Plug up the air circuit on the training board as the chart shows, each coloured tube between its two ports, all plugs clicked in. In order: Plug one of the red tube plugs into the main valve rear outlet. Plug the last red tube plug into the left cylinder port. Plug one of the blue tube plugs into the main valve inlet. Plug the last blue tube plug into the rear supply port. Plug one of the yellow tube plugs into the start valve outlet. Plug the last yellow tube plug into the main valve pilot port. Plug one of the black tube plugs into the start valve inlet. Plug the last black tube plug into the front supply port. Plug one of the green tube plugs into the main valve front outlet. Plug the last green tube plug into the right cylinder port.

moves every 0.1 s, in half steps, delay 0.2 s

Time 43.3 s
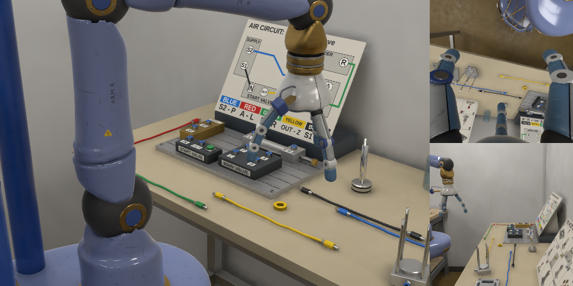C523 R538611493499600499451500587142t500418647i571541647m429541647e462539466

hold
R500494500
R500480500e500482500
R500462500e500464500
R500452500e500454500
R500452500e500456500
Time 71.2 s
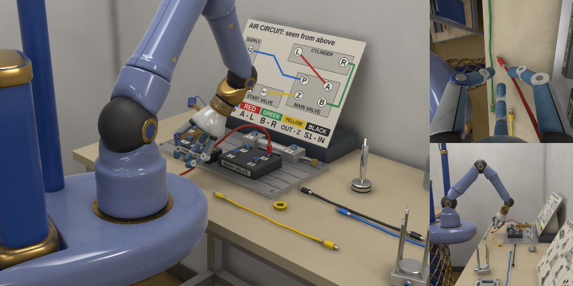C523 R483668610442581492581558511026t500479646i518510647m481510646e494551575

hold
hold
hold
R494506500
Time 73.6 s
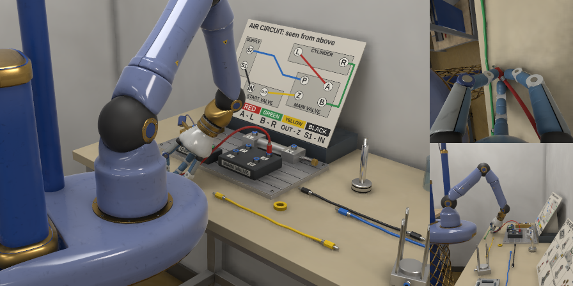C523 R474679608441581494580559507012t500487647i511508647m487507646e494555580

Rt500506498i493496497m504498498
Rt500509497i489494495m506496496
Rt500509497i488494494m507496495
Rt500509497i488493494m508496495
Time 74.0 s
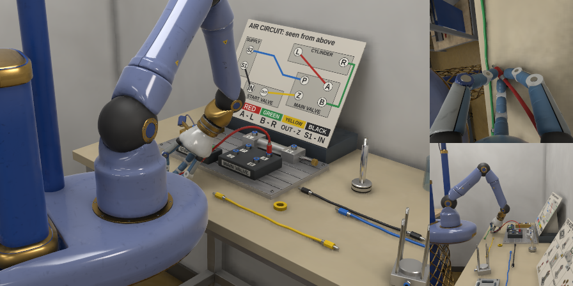C523 R474679608441581494580559507009t500487646i511506647m490506646e494555580

Rt500509496i488493493m510495494
R499502498t500510495i486492492m511494493
Rt500511494i485491491m512493492
Rt500512494i484490490m513493492
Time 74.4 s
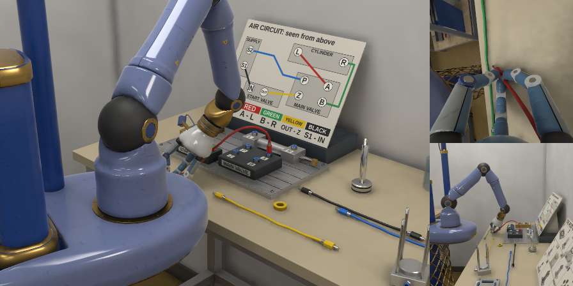C523 R474679608441581494580559507007t500488646i510506647m490505646e494555580

hold
hold
R500482500502500499500
R501458502502502496500
R502432506502502493500
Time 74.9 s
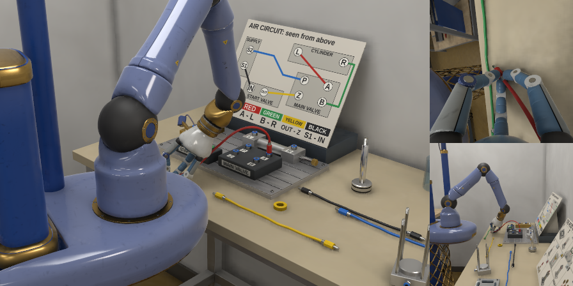C523 R474679608441581495580559507007t500489646i510506647m490505646e494554579

R506414516501502492500
R517398535500506484500
R529390552499508477500
R540394566501508470500
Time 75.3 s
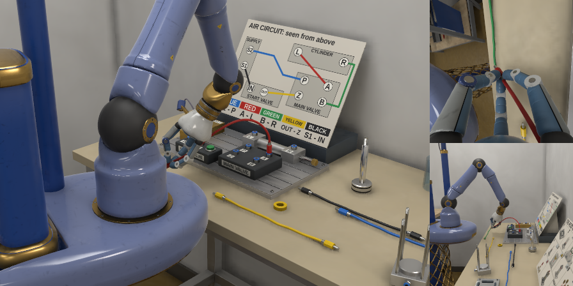C523 R476664611446584497584554507006t500489646i509506646m490505646e485543570

R551404575500510466500
R557414585500512463500
R558424590500512460500
R565440594499514456500
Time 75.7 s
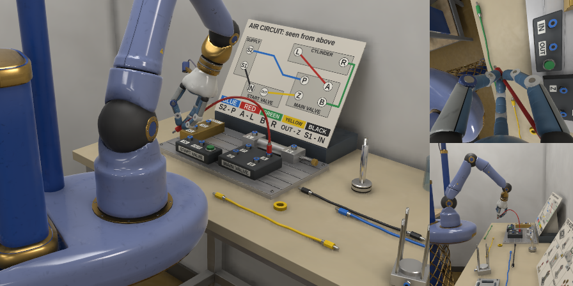C523 R485642625465594500594535500006t500490646i509506646m490505646e476538565

R573456598497516453500
R583488594495516451500
R589520582497514450500
R590548565495514451500
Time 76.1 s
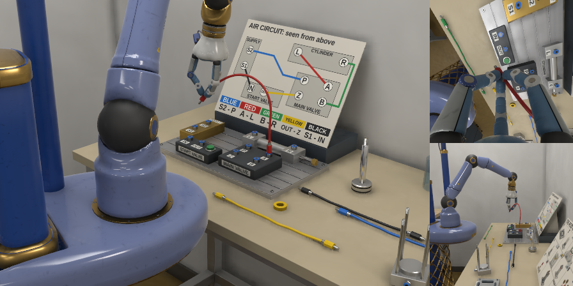C523 R500631644495600501599505490006t500490646i509506646m490505646e473544575

R585566551495512457500
R574576540494510463500
R559578529494508466500
R540572519497508471500
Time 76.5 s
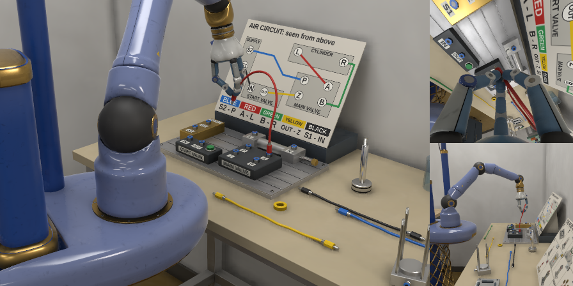C523 R519641657526597495595474481005t500490646i509506646m490504646e472559591

R526566512498506476500
R514554507497504484500
R505542503498502489500
R498524501
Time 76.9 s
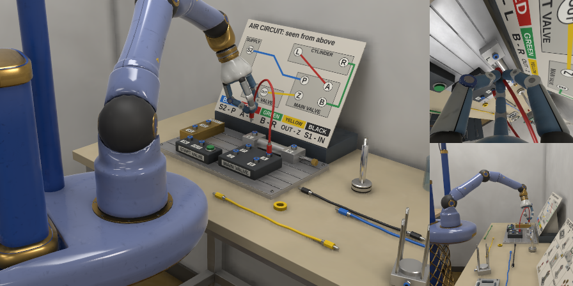C523 R527655660542590490587456477005t500490646i509505646m490504646e469570599

hold
hold
hold
R506498500
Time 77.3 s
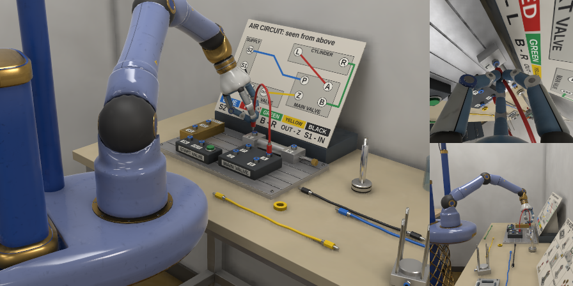C523 R527659661545588489585453477005t500490646i509505646m490504646e468572600

R508496501503500500500
hold
hold
hold
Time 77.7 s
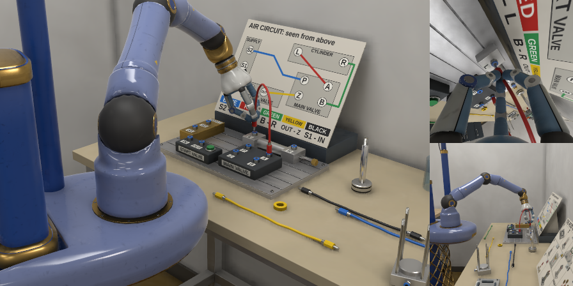C523 R528658661545589490585454476005t500490646i509505646m490504646e468571599

R500504500
R500506500
R500508500
R502508499
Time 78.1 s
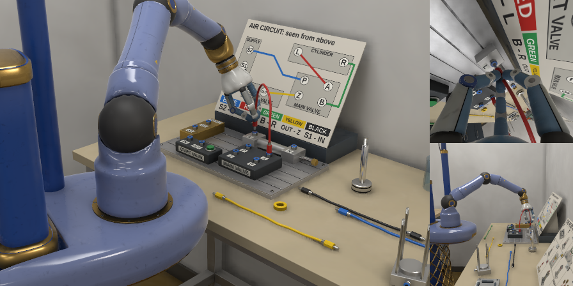C523 R528659661545589490585454476005t500490646i509505646m490504646e468572600

R502510499
R502508499
R502506499
hold
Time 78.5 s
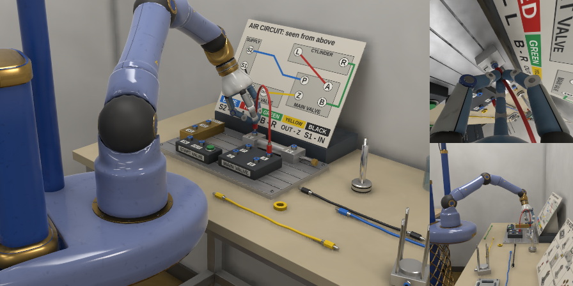C523 R528660661545589491585454476005t500490646i509506646m490505646e468573600

hold
hold
R500504500
R502506499
R502506499
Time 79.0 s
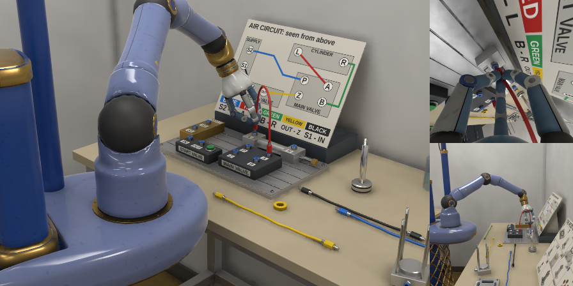C523 R528661661545589491585454476005t500490646i509506646m490505646e469573600

hold
hold
R500506500t500511494i483490489m516492491
R500510500t500512493m516492490
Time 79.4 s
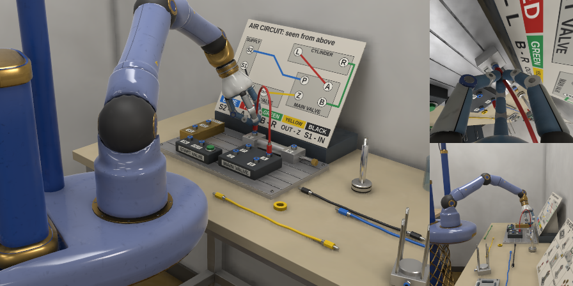C523 R529661661545589491585454476005t500490646i509506646m490505646e469573600

R500512500
R500514500i482489488
R500518500t500512493m517491489
R500520500i481488487
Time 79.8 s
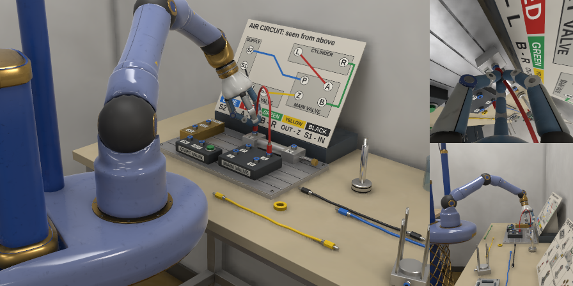C523 R528662661546589491585454476005t500491645i509506646m490505645e468573600

Rt500513493m518490488
Ri480487486
Rm519490488
hold
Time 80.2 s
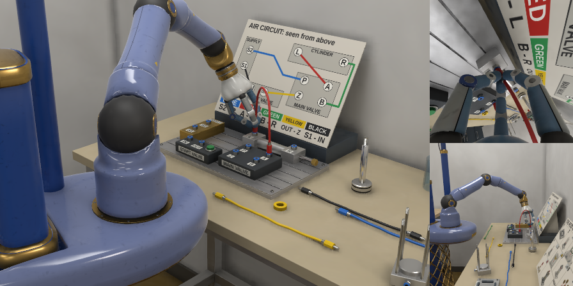C523 R528663661546588491585453476005t500491645i509506646m490505645e468574601

hold
R503504500
R503496500
R503496500
R503496500501500502500
Ri481489487m518491489
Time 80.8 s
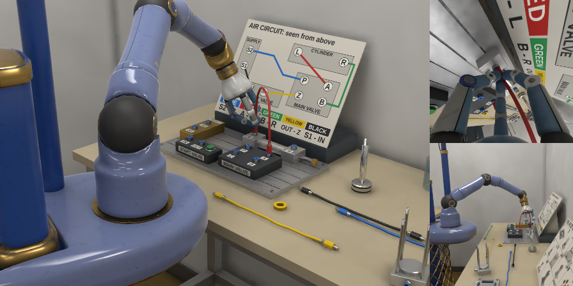C523 R528663661545589490586454477005t500490646i509505646m490504645e469574601

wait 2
R500494500t500513493i482490488m517492490
R500492500
hold
Rt500513493i482490489m516493490
Rt500512493i483491489
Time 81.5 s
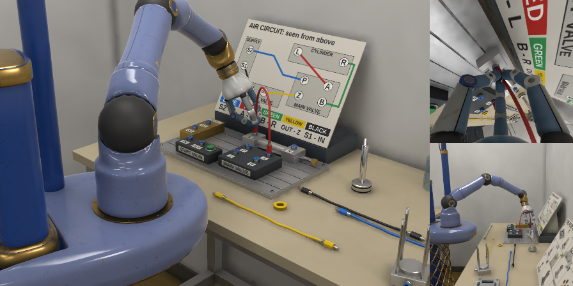C523 R528662661545589491586455476005t500490646i509505646m490503646e469573600

Rm516494491
Rt500512494i484491490m515494492
R500504500t500512494i484492490
R499512498
R500514497t500511494i485492490m514494492
Rt500510495i485492491m513494492
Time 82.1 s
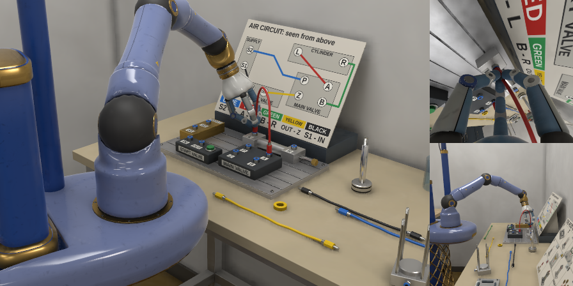C523 R528662661545589491586454476005t500490646i509505647m490504646e469574601

R502508499t500505497i491494494m509497495
R502502499t500495500i501500498m499502499
Rt500489501i509504500m493506501
Rt500489501i510505500m492506501
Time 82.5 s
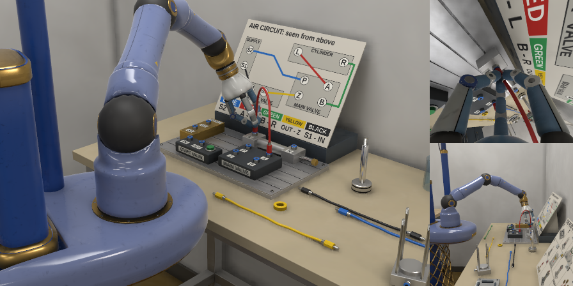C523 R528663661545589491586454476006t500490646i509506647m489505646e469573600

Rt500492501i509505501m492506502
Rt500497500i504502500m497502500
R499496498t500501500i500501500
R493480501t500501500i499500500
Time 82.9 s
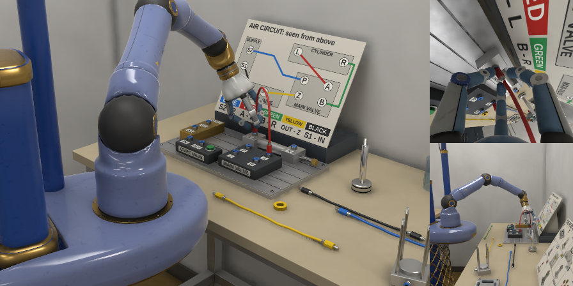C523 R529663661545589491586454476027t500478647i519510646m481511647e469574600

R484462500t500501500i498499500m501499500
R474440491500502503500t500503499i497498499m503498499
R467424473501504507500t500501500i499499500m501499500
R460414450505506515500
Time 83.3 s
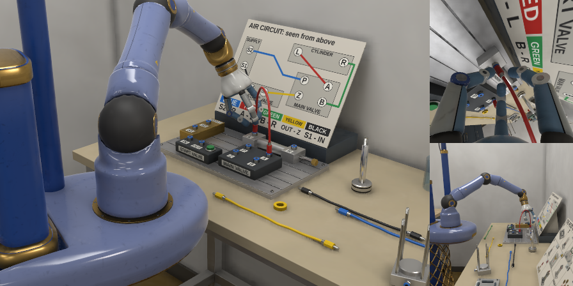C523 R526658661545589491586454476026t500479647i518510646m482510646e467569598

R458416426507510523500
R472430400508512530500
R492446383509514535500
R517462375510514533500
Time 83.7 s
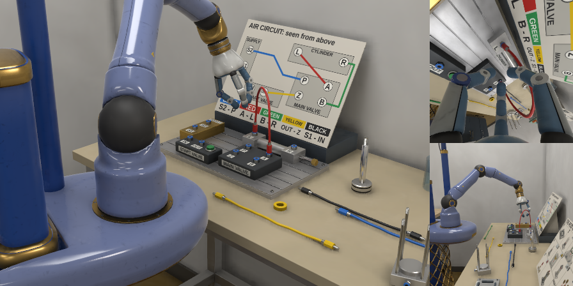C523 R518641649533594493589466470024t500480647i517510646m483510646e466549583

R538474375510514533500
R554486375510514533500
R562492376512514532500
R569496378513514531500
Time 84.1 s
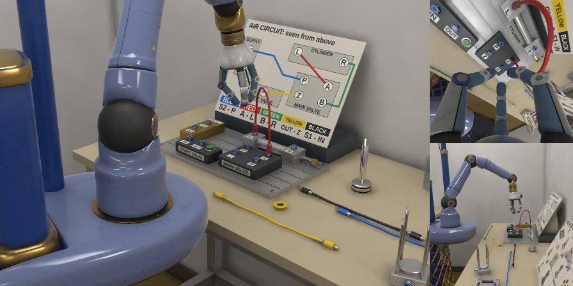C523 R522634624511599499591490460024t500480647i517510646m483510646e474537563

R573498379513512531500
R574500384513512528500e549504471
R573502385513512528500e555512482
R574508389513512528500
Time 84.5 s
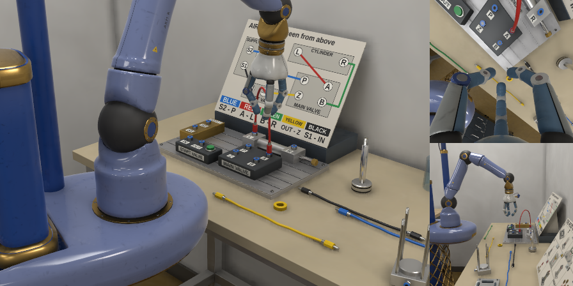C523 R536634599489599509587514452024t500480647i517510646m483510646e484534553

R579516393516512528500
R583524397519514528500
R587532402519514528500
R592544411519512528500
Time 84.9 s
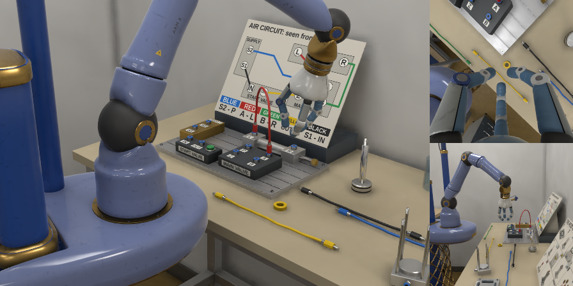C523 R551636577471593522577536448024t500480647i517510646m483510646e502541550

R596558421521512527500
R595574439521514524500
R591584456520514523500
R577584473517512520500
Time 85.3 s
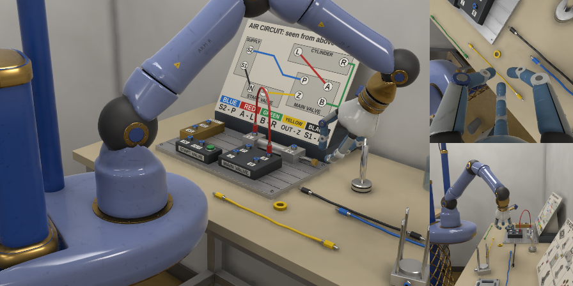C523 R570645560456581538563558448024t500480647i517510646m483510646e528562542

R564578485517510517500
R544570496516510515500
R526564506515510514500
R509550513512508511500
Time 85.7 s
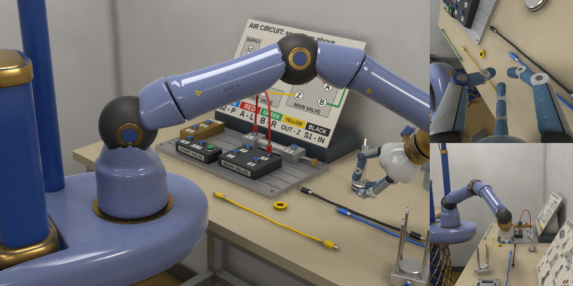C523 R585661554448568551549573452024t500480647i517510646m483510646e544593531

R496536514509506508500
R493520511
R497508505
hold
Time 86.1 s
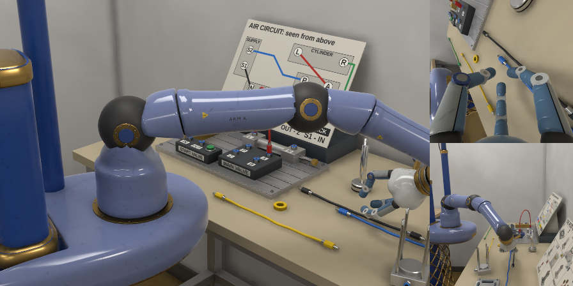C523 R587670556445560558541580456024t500480647i517510646m483510646e546604527

hold
hold
hold
hold
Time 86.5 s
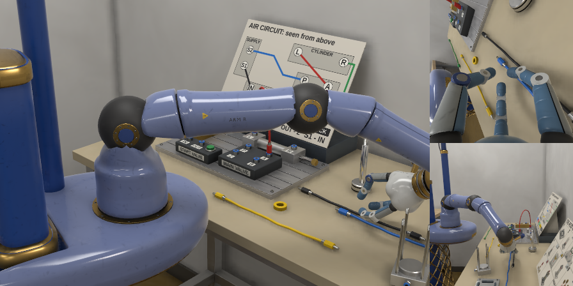C523 R587671557445560559541580456024t500480647i517510646m483510646e545603528

R500498503
hold
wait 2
R489504509
R480510520500498500500
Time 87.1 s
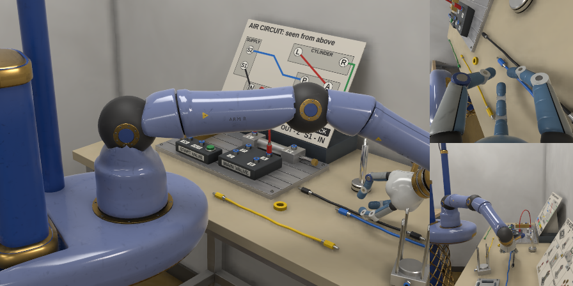C523 R587671557445560558541580456024t500480647i517510646m483510646e545603528

R473514533500496500500
R472516538500494500500
R472516535
R478512527500496500500
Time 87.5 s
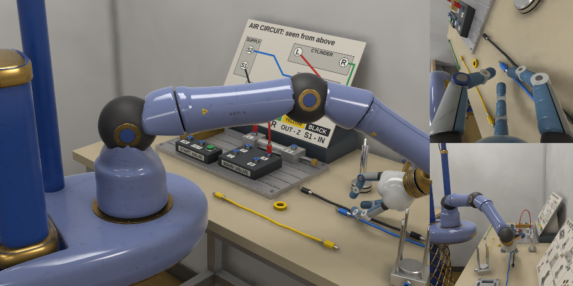C523 R581673563444560557542580457024t500480647i517510646m483510646e545599533

R489514518
R502518511
R516518515
R523516520
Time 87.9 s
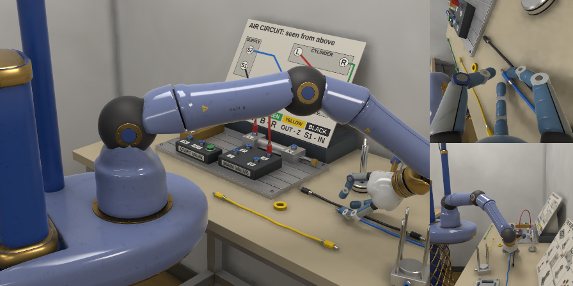C523 R579677567443560556542580458024t500480647i517510646m483510646e544599535

R517516517
R508516509m501504501
R503512503m500505502
Rt500503500i499501501m503507502
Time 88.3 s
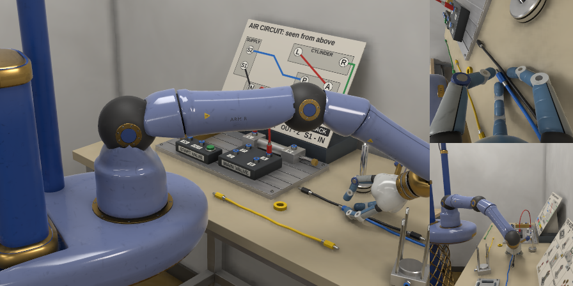C523 R582679570442560556542580458022t500480647i517508646m481504645e545607535

Rt500505500i497501501m505505502
Rt500505500i497501501
Rt500505500i496501501m505501501
Rt500505500i496501501m500504500
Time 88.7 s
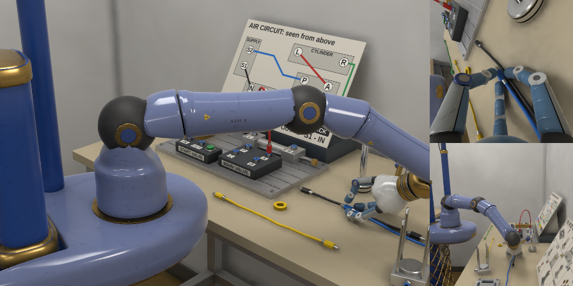C523 R582680570443560556543580458016t500485647i514505646m484505646e545607535

Rt500505500i495501501
Rt500503500i494500500m500505500
Rt500504498i493500497m509500498
Rt500508495i488496493m515496495
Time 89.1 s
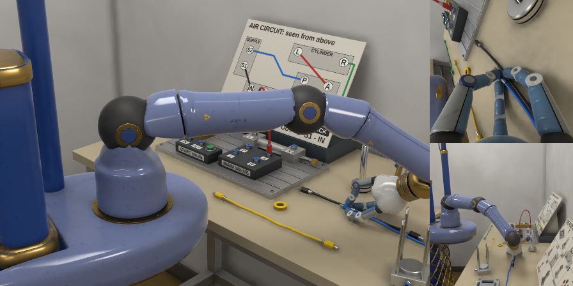C523 R582680570443560556543580458011t500489647i513504647m484505646e545607535

Rt500512494i483494490m520493492
Rt500511494i484494491
hold
hold
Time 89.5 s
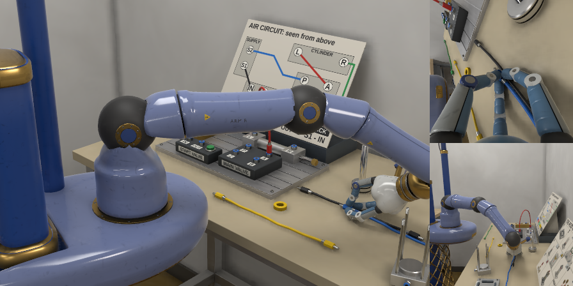C523 R582680570443560556543580458006t500491646i510502646m486503646e545607535

R500500500
hold
hold
hold
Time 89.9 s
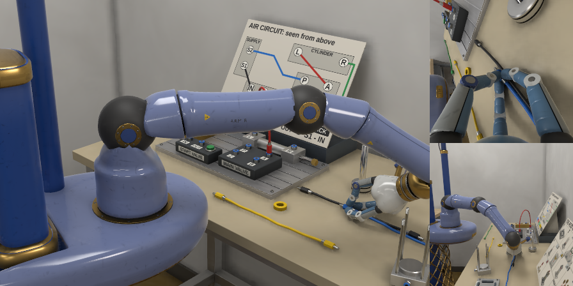C523 R582680570443560556542580458005t500492645i510502645m486503646e545607535

R500500500
hold
hold
hold
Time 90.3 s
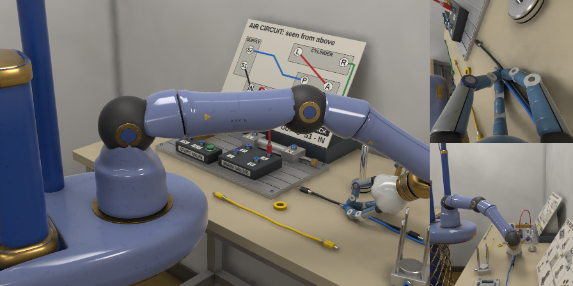C523 R582680570443560556542580458004t500493645i510502645m487502646e545607535

Rm515495492
Rt500502498i492499496m510498495
Rt500492501i502505500m500504499
Rt500487502i508508501m494507501
Rt500486502i509509502m493508501
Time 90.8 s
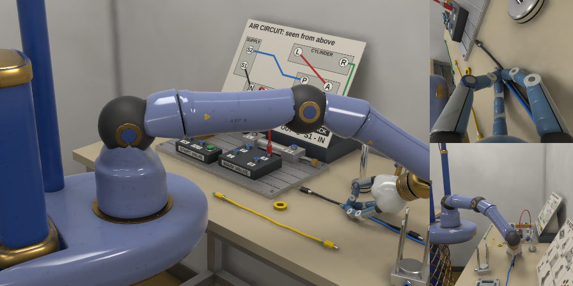C523 R582680570443560556542580458006t500491645i510502645m487502646e545607535

Rt500492501i510510502m494509501
Rt500498500i508509502m496508501
Ri507509502m496509501
R502500499i506509503
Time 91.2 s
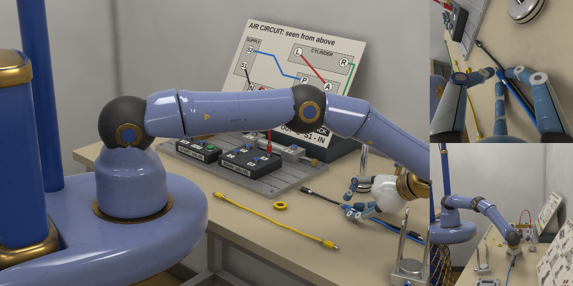C523 R582679571443559556543580458024t500478647i517508645m482507645e545607535

R502492496m497509502
R504482489i502504502m500504502
R509474471t500503499i497499499m503499500
R515470456t500507497i491493496m508493496
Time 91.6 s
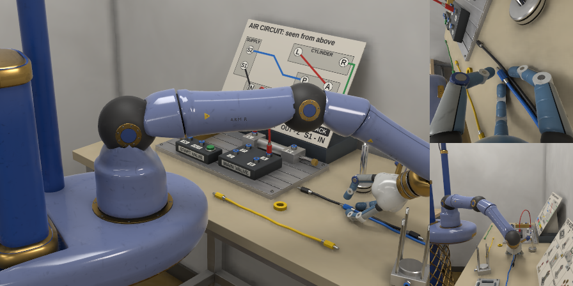C523 R583678570443560556542580458031t500479647i521514647m480514647e545605535

R515474453t500510496i486491494m512491494
R515482459t500499501i501500501m499500501
R511488470500500500500t500499501i500500501m500499501
R509492477t500494503i506504504m494503504
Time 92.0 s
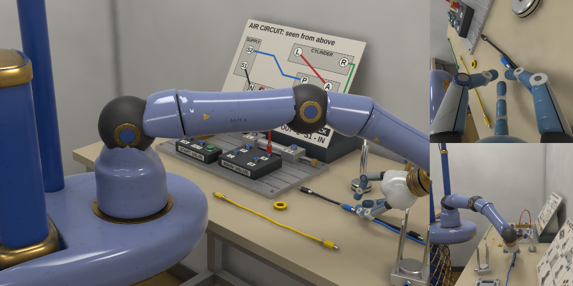C523 R586672561443560556543580458011t500486644i511507643m488507643e546606530

R505494488
Ri503502501m497502501
hold
Rt500499500
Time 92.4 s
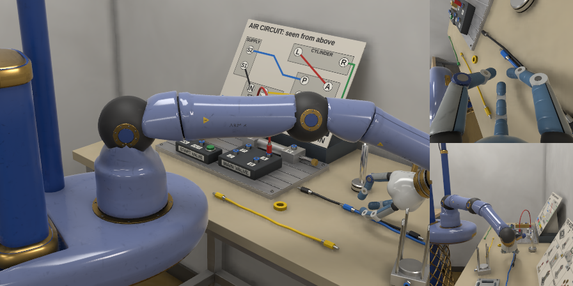C523 R587671558443560556543580458024t500480647i517510647m483510646e546608527

R500500503
R506500513500504500500
R513502521500506500500
R513508521500506500500
R509514516
